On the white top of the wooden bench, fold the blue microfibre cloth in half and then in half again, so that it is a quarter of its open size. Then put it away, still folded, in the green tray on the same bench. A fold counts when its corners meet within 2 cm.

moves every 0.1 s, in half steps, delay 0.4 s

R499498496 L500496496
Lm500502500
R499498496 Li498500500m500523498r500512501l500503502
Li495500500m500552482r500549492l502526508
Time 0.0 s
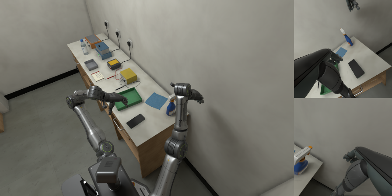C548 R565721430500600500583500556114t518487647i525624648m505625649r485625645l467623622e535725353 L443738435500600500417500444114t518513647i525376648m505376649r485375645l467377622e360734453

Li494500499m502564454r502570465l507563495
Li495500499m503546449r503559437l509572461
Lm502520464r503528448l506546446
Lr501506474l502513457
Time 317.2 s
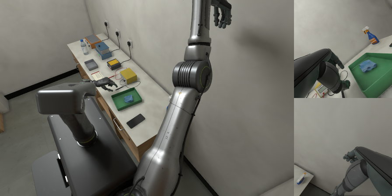C548 R565590430500600500583500556114t518487647i525624648m505625649r485625645l467623622e536595353 L415774525561577516425563481027t518476648i518413650m507448589r488452578l475453571e363707445

hold
hold
hold
hold
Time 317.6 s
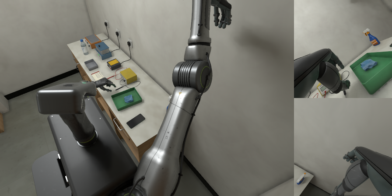C548 R566590430500600500583500556114t518487647i525624648m505625649r485625645l467623622e536595353 L412776526565574517428567482027t518476648i518413650m507448589r488452578l475453571e369709448

hold
hold
hold
hold
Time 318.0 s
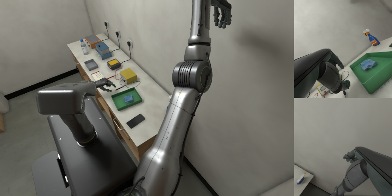C548 R565590430500600500583500556114t518487647i525624648m505625649r485625645l467623622e535595353 L412776526565574516428567482027t518476648i518413650m507448589r488452578l475453571e370708448

hold
hold
hold
hold
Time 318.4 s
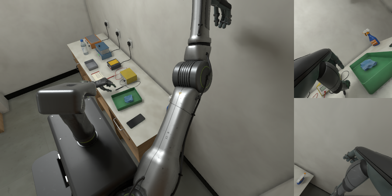C548 R565590430500600500583500556114t518487647i525624648m505625649r485625645l467623622e535595353 L413776526565574516428567482027t518476648i518413650m507448589r488452578l475453571e370708448

hold
hold
hold
hold
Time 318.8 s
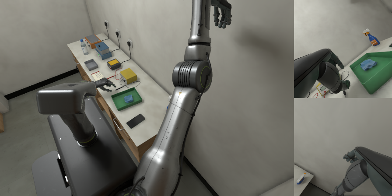C548 R565590430500600500583500556114t518487647i525624648m505625649r485625645l467623622e535595353 L413776526565574516428567482027t518476648i518413650m507448589r488452578l475453571e370708448

done
